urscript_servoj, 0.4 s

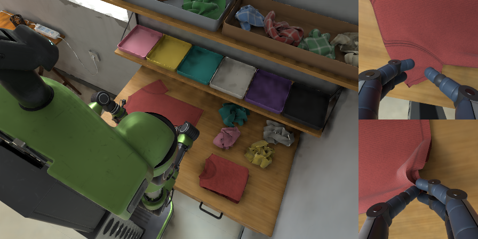R joints -3 -12 103 40 -83 94, 411 -136 825, 9 0 -100, -9 -100 -1, 0, tips 0 -6 145, 12 5 147, -12 4 146. L joints 7 -21 118 40 -90 93, 352 179 870, 8 0 -100, 15 -99 1, 20, tips 0 18 144, 12 -14 145, -12 -24 146. Torso joints 707. Base. Camera -81 -384 2017, 45 22 -86, 46 -89 1
servoj([-0.0449, -0.2023, 1.8044, 0.6957, -1.4415, 1.6335]) # right
rq_move(255) # right
set_thumb([0.000, -0.006, 0.145]) # right
set_index([0.012, 0.005, 0.147]) # right
set_middle([-0.012, 0.004, 0.146]) # right
servoj([0.1135, -0.3719, 2.0680, 0.7031, -1.5761, 1.6263]) # left
rq_move(215) # left
set_thumb([0.000, 0.018, 0.144]) # left
set_index([0.012, -0.014, 0.145]) # left
set_middle([-0.012, -0.024, 0.146]) # left
set_torso([0.707])
set_base([0.000, 0.000, 0.0000])

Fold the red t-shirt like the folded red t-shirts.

set_thumb([0.000, 0.025, 0.125]) # right
set_index([0.012, -0.018, 0.133]) # right
set_middle([-0.012, -0.018, 0.133]) # right
servoj([0.0882, -0.4567, 1.9758, 0.6988, -1.4704, 1.5896]) # left
rq_move(170) # left
set_thumb([0.000, 0.031, 0.145]) # left
set_index([0.012, -0.029, 0.147]) # left
set_middle([-0.012, -0.028, 0.147]) # left
